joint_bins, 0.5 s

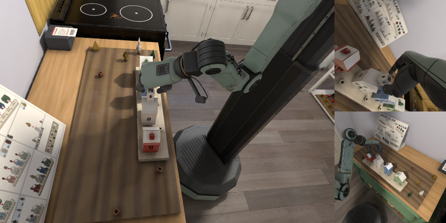R joints -7 3 127 -39 -100 5, 510 -83 197, -14 -41 -90, 91 -40 4, 24, tips 19 26 149, 20 86 150, 8 54 85, -13 48 79. Torso joints 755. Base. Camera 765 324 695, -41 -47 -78, -86 49 15

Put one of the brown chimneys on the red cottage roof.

124 139 135 123 112 119 54 128 128 128 128 128 128 127 127 130 128 128 129 128 128 128 128
